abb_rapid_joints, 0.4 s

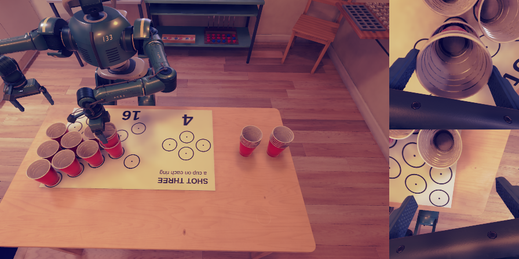R joints 101 60 -84 120 -77 100 -138, 378 -237 252, 0 0 -100, 34 -94 0, 110. L joints 91 24 -86 92 91 -94 -10, 471 64 188, 0 0 -100, -98 -21 0, 92. Torso joints 332. Base. Camera 1020 452 975, -58 0 -81, -1 100 1
T_ROB_R: MoveAbsJ [101.1,59.8,-84.4,119.8,-77.4,100.1,-138.5], vmax, fine, tool0;
T_ROB_R: g_MoveTo 110.0;
T_ROB_L: MoveAbsJ [91.2,23.7,-86.3,92.0,91.4,-94.0,-9.6], vmax, fine, tool0;
T_ROB_L: g_MoveTo 92.4;
Set_torso [331.6];
Set_base [0.0,0.0,0.0];

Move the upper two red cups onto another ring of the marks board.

T_ROB_R: MoveAbsJ [101.1,59.8,-84.4,119.8,-77.3,100.1,-138.5], vmax, fine, tool0;
T_ROB_L: MoveAbsJ [96.7,22.8,-84.0,89.8,96.3,-98.5,-10.2], vmax, fine, tool0;
T_ROB_L: g_MoveTo 91.7;
